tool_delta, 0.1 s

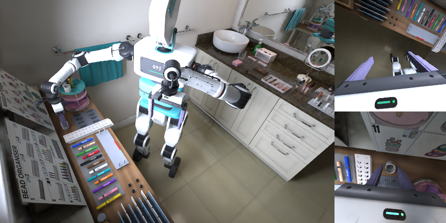R -550 905 805, 0 100 0, -59 0 81, 54. L 54 608 588, 0 100 0, -92 0 39, 128. Base. Camera 961, 7 68 73, 99 -10 0

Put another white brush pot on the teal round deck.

R500500516 B500500500
